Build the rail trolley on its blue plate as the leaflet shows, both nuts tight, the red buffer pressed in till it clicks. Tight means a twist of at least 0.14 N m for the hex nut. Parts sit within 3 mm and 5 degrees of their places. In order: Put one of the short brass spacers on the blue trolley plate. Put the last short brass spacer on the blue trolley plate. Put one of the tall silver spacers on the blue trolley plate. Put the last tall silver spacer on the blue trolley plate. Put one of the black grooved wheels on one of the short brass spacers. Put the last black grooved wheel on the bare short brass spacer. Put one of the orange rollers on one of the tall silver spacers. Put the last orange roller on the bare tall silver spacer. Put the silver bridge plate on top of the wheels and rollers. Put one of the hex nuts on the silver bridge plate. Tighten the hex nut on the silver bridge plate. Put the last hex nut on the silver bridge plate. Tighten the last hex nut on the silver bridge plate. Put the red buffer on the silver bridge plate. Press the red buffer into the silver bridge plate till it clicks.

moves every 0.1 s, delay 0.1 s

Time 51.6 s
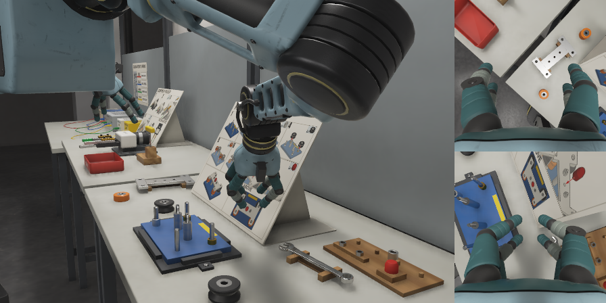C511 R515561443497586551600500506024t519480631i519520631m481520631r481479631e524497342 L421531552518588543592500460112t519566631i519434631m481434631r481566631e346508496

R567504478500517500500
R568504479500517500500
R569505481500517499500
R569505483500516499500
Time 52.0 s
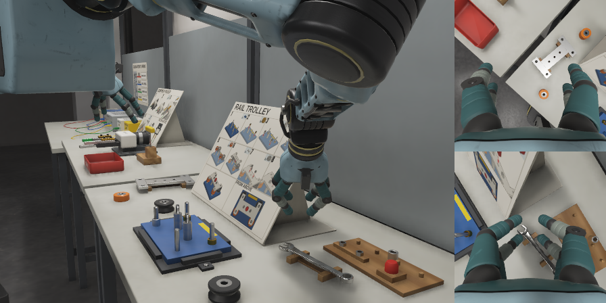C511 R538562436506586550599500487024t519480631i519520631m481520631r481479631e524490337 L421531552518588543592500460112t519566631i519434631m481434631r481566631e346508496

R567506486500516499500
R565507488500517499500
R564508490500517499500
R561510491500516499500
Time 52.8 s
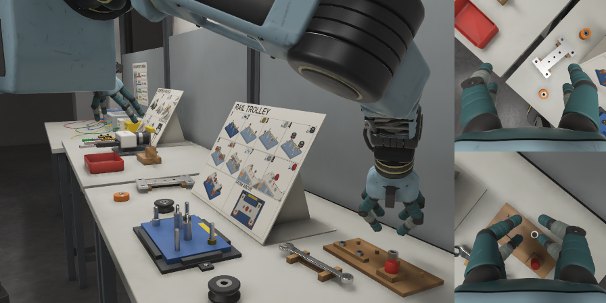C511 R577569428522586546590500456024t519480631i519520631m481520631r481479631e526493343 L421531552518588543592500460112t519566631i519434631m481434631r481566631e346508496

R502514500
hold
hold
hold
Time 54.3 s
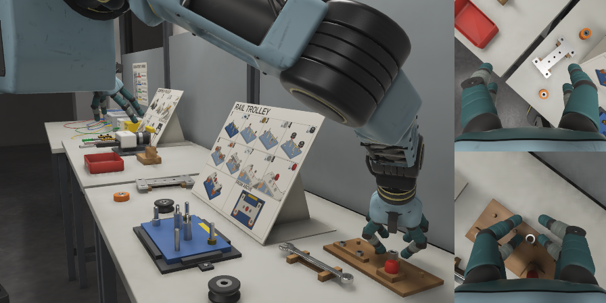C511 R578580428524586545589500454024t519480631i519520631m481520631r481479631e525499347 L421531552518588543592500460112t519566631i519434631m481434631r481566631e346508496

hold
R499500500
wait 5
R498499500
hold
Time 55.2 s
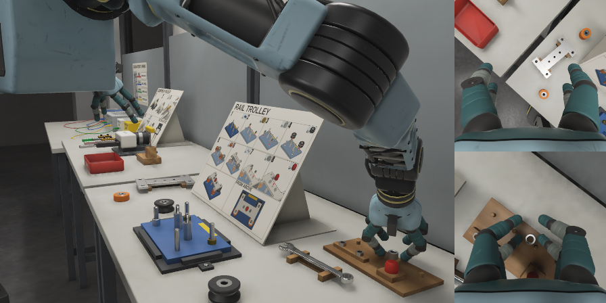C511 R578580428524586545589500454024t519480631i519520631m481520631r481479631e525500347 L421531552518588543592500460112t519566631i519434631m481434631r481566631e346508496

hold
hold
R500500499t500505500i500495500m500495500r500505500
R501500499
Rt500505500m500495500r500505500
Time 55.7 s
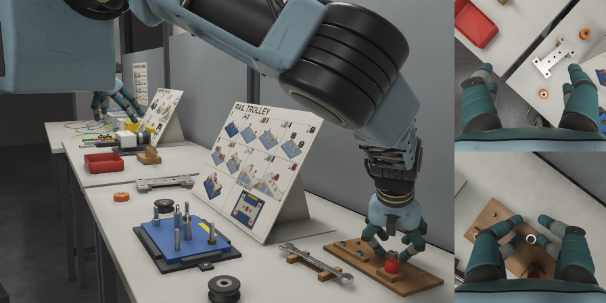C511 R578580428524586545589500454020t519483631i519518631m481518631r481481631e525500347 L421531552518588543592500460112t519566631i519434631m481434631r481566631e346508496

Rt500505500i500495500m500495500r500505500
Rt500505500i500495500m500495500r500505500
Rt500505500m500499500r500499500
Rt500505500i500495500m500500499r500499500
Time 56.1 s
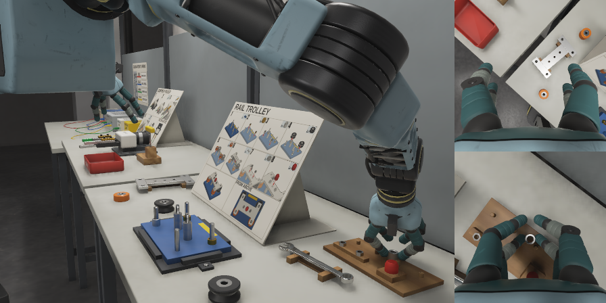C511 R578580428524586545589500454007t519490631i519512631m481515632r481485632e525500347 L421531552518588543592500460112t519566631i519434631m481434631r481566631e346508496

Rt500505500i500495500m500500499
Rt500505500i500495500
Ri500495500
Rt500501499i500498499m500497499r500503499
Rt500504497i500493496m500492497r500508497
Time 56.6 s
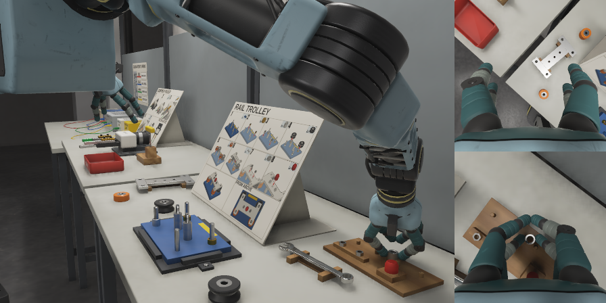C511 R578580428524586545589500454000t519494631i519508631m481516631r481484631e525500347 L421531552518588543592500460112t519566631i519434631m481434631r481566631e346508496

Rt500507496i500488494m500487495r500514495
Rt500509496i500487493m500486494r500515494
hold
hold
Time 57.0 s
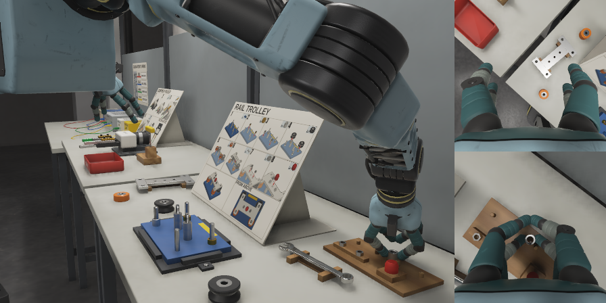C511 R578581428524586545589500454000t519495630i519506630m481514630r481486631e525500347 L421531552518588543592500460112t519566631i519434631m481434631r481566631e346508496

hold
R500494500
R500488500500499500500
R498480500500498500500
R492476500500495500500
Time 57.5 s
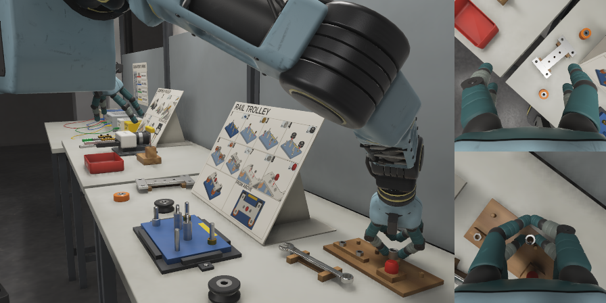C511 R579579428524586545589500454000t519495630i519506630m481514630r481486631e525499347 L421531552518588543592500460112t519566631i519434631m481434631r481566631e346508496

R478477500500488500500
R462481500500480500500
R447485500500474500500
R438487500500470500500
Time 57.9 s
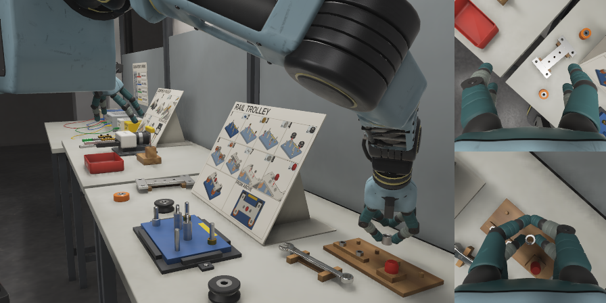C511 R573572428519586547593499464000t519495630i519507630m481514630r481486631e525495343 L421531552518588543592500460112t519566631i519434631m481434631r481566631e346508496

R434487501500468501500
R432488501500467501500
R431489502500467501500
R431490502500467501500
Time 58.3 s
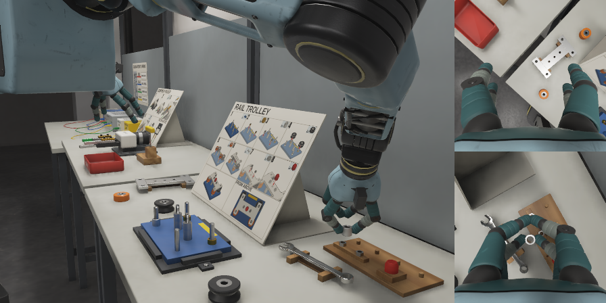C511 R550567429500586551600499502000t519495630i519507630m481514630r481486631e524488336 L421531552518589543592500460112t519566631i519434631m481434631r481566631e346508496

R431490501500467501500
R431490502500467501500
R430490502500466501500
R430490503500466501500
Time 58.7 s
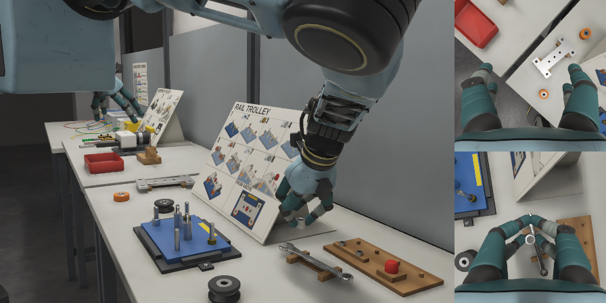C511 R530565430484586548594499534000t519495630i519507630m481514630r481486631e523487335 L421531552518589543592500460112t519566631i519434631m481434631r481566631e346507496

R429489503500466501500
R428489502500467501500
R429489501500467501500
R430489501500467501500e504522523
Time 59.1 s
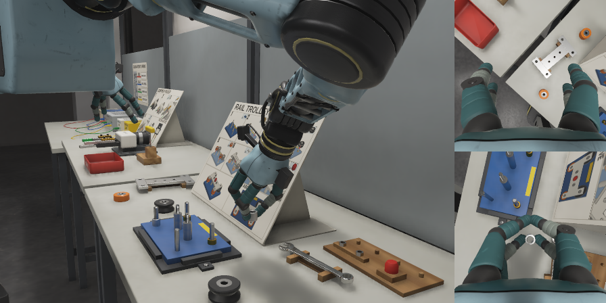C511 R506561431468586538575499566000t519495630i519507630m481514630r481486631e524490337 L421531552518589543592500460112t519566631i519434631m481434631r481566631e346507496

R431491502500468501500e504526529
R433494503500469501500
R445500503500474500500
R460507502500480500500
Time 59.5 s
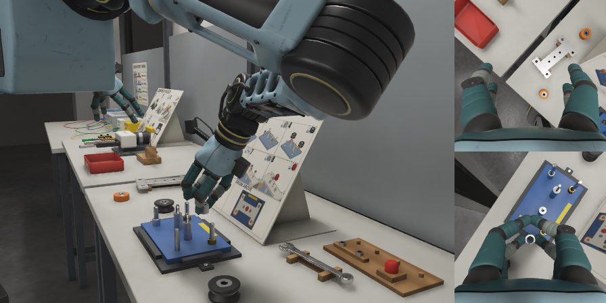C511 R483558432456586524547499588000t519495630i519507630m481514630r481486631e525498345 L421531552518588543592500460112t519566631i519434631m481434631r481566631e346508496

R478513501500488500500
R490517499
R497513498
hold
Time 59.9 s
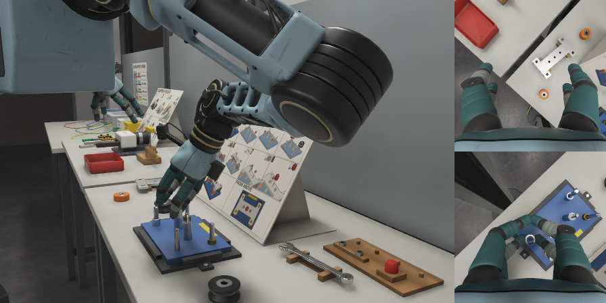C511 R473563433452586516530499595000t519495630i519507630m481514630r481486631e524506352 L421531552518589543592500460112t519566631i519434631m481434631r481566631e346508496

R500502499
hold
hold
hold
R499502499
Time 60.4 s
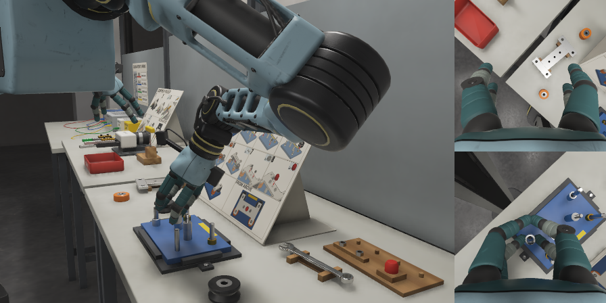C511 R473564433452586516530499595000t519495630i519507630m481514630r481486631e524506352 L421531552518589543592500460112t519566631i519434631m481434631r481566631e346508496

R499504499
R498506498
R498506498
R499506498
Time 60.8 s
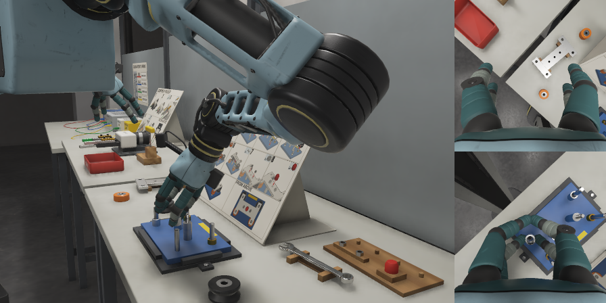C511 R473565433452586516530499595000t519495630i519507630m481514630r481486631e524506353 L421531552518589543592500460112t519566631i519434631m481434631r481566631e346508496

R499507499
R500507499
R500507499
R500506499
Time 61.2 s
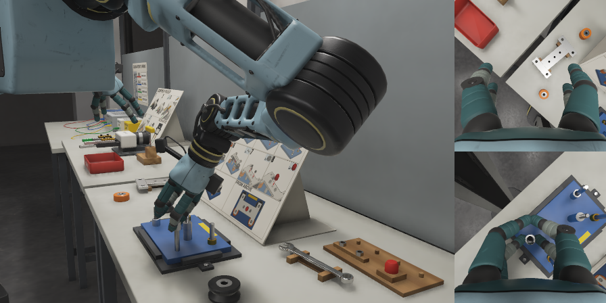C511 R473567433452586516530499595000t519495630i519507630m481514630r481486631e523507353 L421531552518589543592500460112t519566631i519434631m481434631r481566631e346508496

R500507499
R499507499
R499507499
R499507499
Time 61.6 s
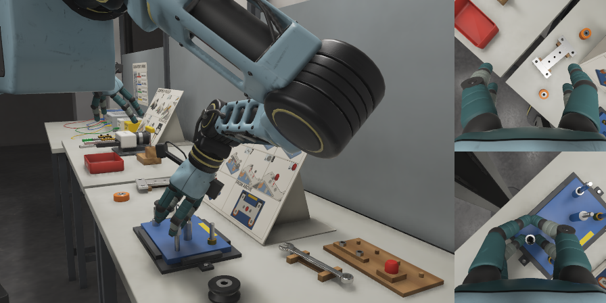C511 R473570433452586516530499595000t519495630i519507630m481514630r481486631e523508353 L421531552518589543592500460112t519566631i519434631m481434631r481566631e346508496

R500507500
R499507500
R499507500
R499507499m500487495
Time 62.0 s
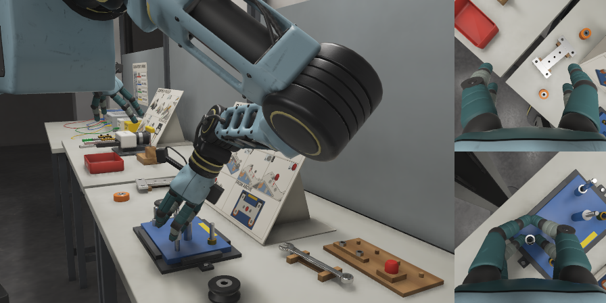C511 R473572433452586516530499595000t519495630i519507630m481514630r481486631e522508353 L421531552518588543592500460112t519566631i519434631m481434631r481566631e346508496

R499507499
R499507499
R499507499
R499507499
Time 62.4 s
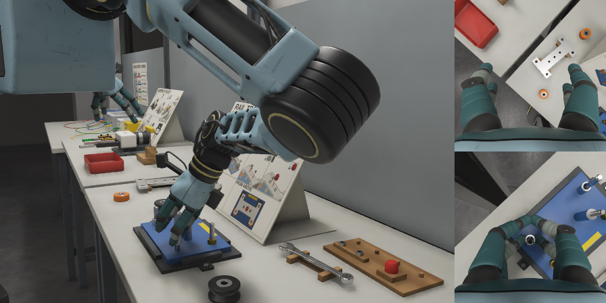C511 R473575433452586516530499595000t519495630i519507630m481514630r481486631e522509353 L421531552518589543592500460112t519566631i519434631m481434631r481566631e346508496

R499507499
R499506499
R499506500
hold
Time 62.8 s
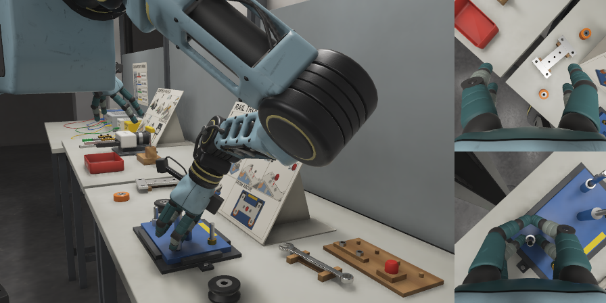C511 R473577433452586516530499595000t519495630i519507630m481514630r481486630e521510353 L421531552518589543592500460112t519566631i519434631m481434631r481566631e346508496

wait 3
Rt500506497i500490495m500488496r500512495
Rt500497499i500499498m500495498r500505498
Rt500488500i500510500m500503500r500497500
R499500499t500485501i500513501m500506501r500494501
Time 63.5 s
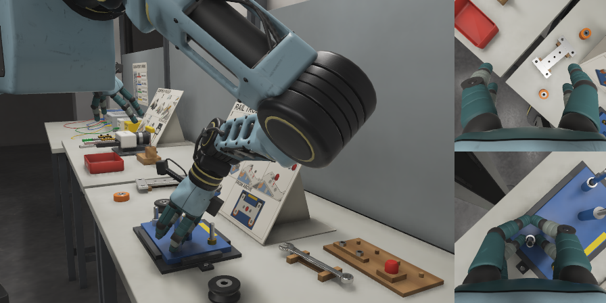C511 R473578433452586516530499595000t519491630i519508630m481515630r481485631e521510354 L421531552518588543592500460112t519566631i519434631m481434631r481566631e346508496

Rm500506501r500494501
Rr500494501
hold
Rm500502500r500496500
R500497499
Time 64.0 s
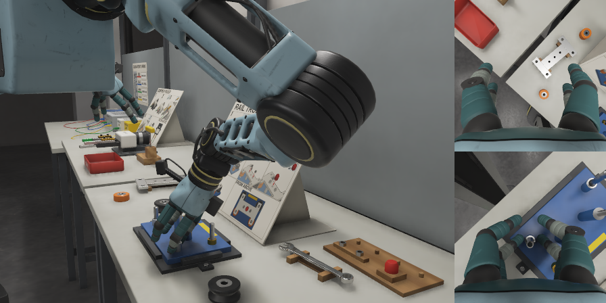C511 R472578433452586516530499595023t519480631i519519631m481520631r481480631e521510354 L421531552518589543592500460112t519566631i519434631m481434631r481566631e346508496

R500492498
R500481499r500499500
R499468499m500499500r500502500
R498461504500502500500
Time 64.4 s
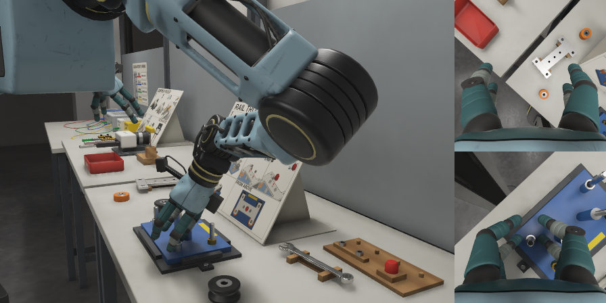C511 R473575433452586516530499595024t519480631i519519631m481521631r481478631e521509353 L421531552518589543592500460112t519566631i519434631m481434631r481566631e346508496

R496462512500505500500
R493470527500509501500
R488480544500513501500
R486488557500515501500
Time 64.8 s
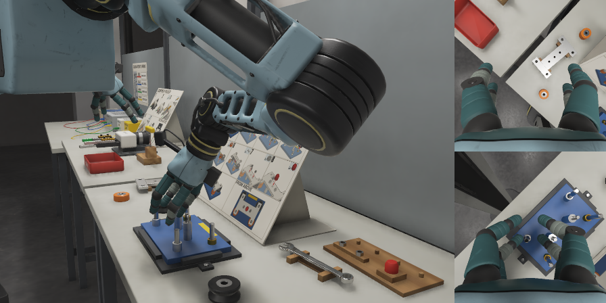C511 R472563436453586518535499594024t519480631i519519631m481520631r481480631e523508355 L421531552518588543592500460112t519566631i519434631m481434631r481566631e346508496

R484494564500516500500
R484497565501517500500
R484499564501517500500
R485499564501518500500
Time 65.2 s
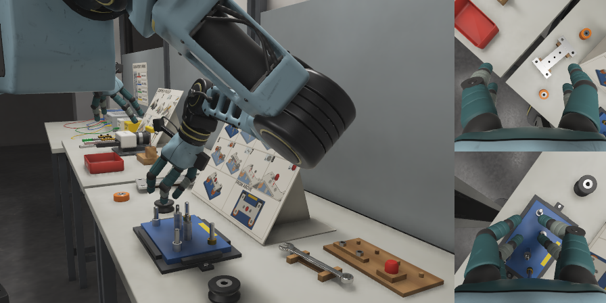C511 R467561456456586525550500587024t519480631i519520631m481520631r481480631e521515372 L421531552518589543592500460112t519566631i519434631m481434631r481566631e346508496

R485500564501518500500
R485500565501518500500
R485500566502517499500e469506552
R485501566502517499500
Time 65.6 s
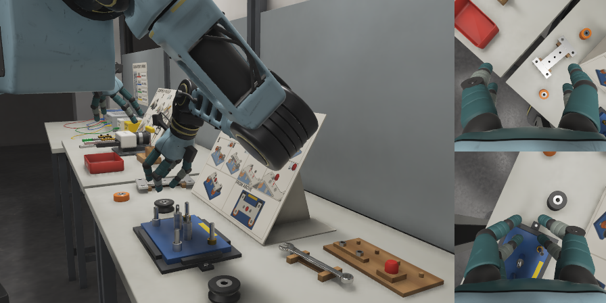C511 R463561478461586533566501575024t519480631i519520631m481520631r481480631e514519390 L421531552518588543592500460112t519566631i519434631m481434631r481566631e346508496

R486504564502517499500
R488511555502516499500
R491520541502514500500
R495526526501510499500
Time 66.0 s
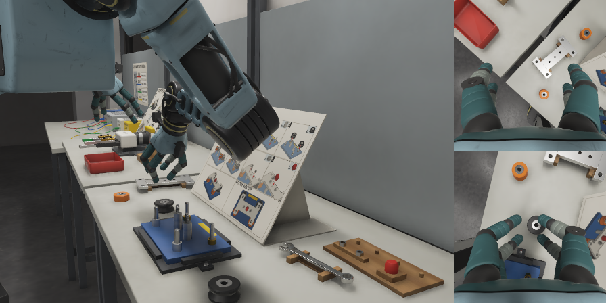C511 R458563502469586540580500560024t519480631i519520631m481520631r481480631e501519409 L421531552518589543592500460112t519566631i519434631m481434631r481566631e346507496

R498526513501506499500
R500520504
hold
hold
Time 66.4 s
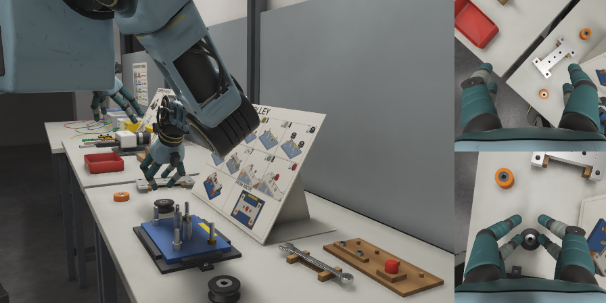C511 R457570507473586543584500554024t519480631i519520631m481520631r481480631e497520411 L421531552518589543592500460112t519566631i519434631m481434631r481566631e346507496

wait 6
R500500498
hold
hold
Rt500488500i500513500m500512500r500488500
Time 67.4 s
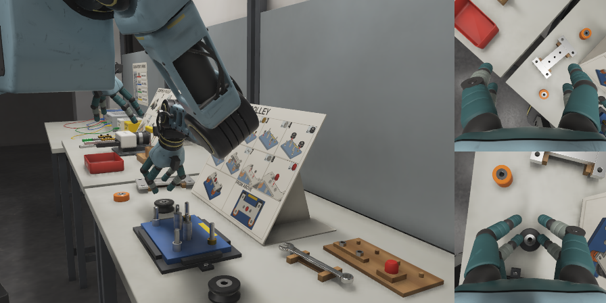C511 R458571507473586543584499554024t519480631i519520631m481520631r481480631e497520411 L421531552518589543592500460112t519566631i519434631m481434631r481566631e346507496

Rt500480500i500521500m500521500r500480500
hold
hold
hold
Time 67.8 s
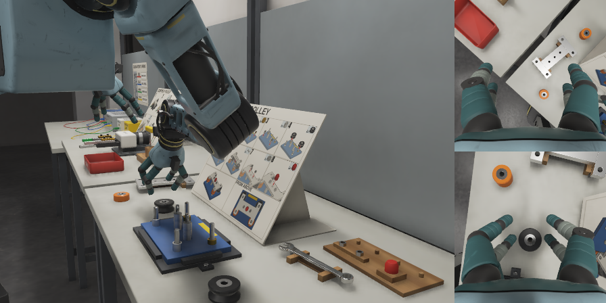C511 R458572507473586543584499554060t519462631i519537631m481537631r481463631e497520411 L421531552518589543592500460112t519566631i519434631m481434631r481566631e346507496

hold
R501502497
R502506495r500499500
R502514494
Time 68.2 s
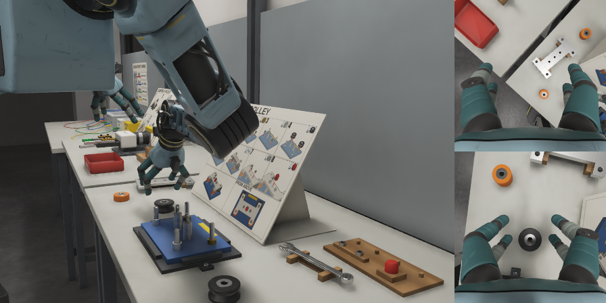C511 R458572507473586543584499554064t519460631i519540631m481540631r481460631e497520411 L421531552518589543592500460112t519566631i519434631m481434631r481566631e346507496

R502520495
R501522496
R501519497
R501513498
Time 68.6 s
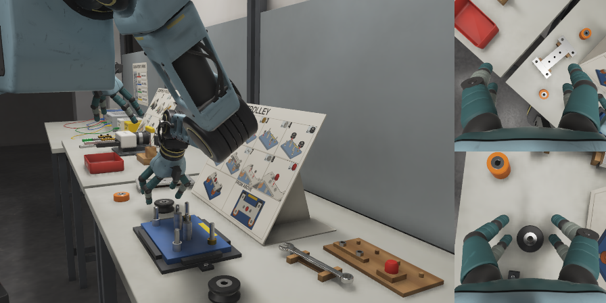C511 R458579506473586543584499554064t519460631i519540631m481540631r481460631e496521410 L421531552518589543592500460112t519566631i519434631m481434631r481566631e346507496

hold
hold
hold
hold
R499500499t500512500i500488500m500488500r500512500
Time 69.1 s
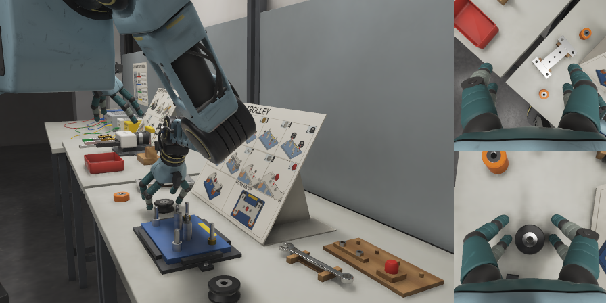C511 R458581506473586543584499554064t519460631i519540631m481540631r481460631e496522409 L421531552518589543592500460112t519566631i519434631m481434631r481566631e346507496

hold
Rt500512500i500488500m500488500r500512500
R500500499t500512500i500488500m500488500r500504500
Rt500501499i500498499m500496499r500504499e497503499
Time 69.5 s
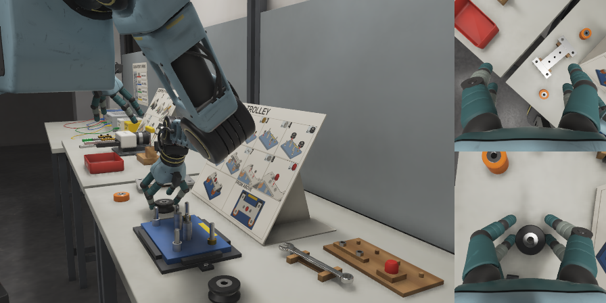C511 R458581506473586543584499554040t519473631i519529631m481532631r481468631e496522410 L421531552518589543592500460112t519566631i519434631m481434631r481566631e346507496

Rt500502499i500494498m500491498r500510498
Rt500504498i500490497m500485496r500518496
Rt500508497i500487496m500481495r500520495
Rt500506498
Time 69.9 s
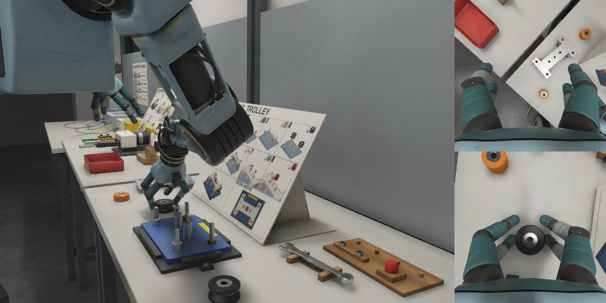C511 R458581506473586543584499554026t519478630i519520629m481531631r481468631e495522409 L421531552518589543592500460112t519566631i519434631m481434631r481566631e346508496

R500498498
R499493498
R500486497i500500501
R501475494501501501500i500500501
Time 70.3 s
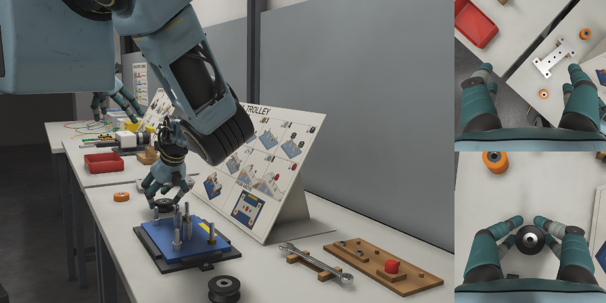C511 R458580506473586543584499554014t519482628i519513627m481530631r481469631e495523409 L421531552518589543592500460112t519566631i519434631m481434631r481566631e346508496

R506467487500503501500
R514462475500505500500
R522461462500506500500i500500499
R528462452500507500500e530501457
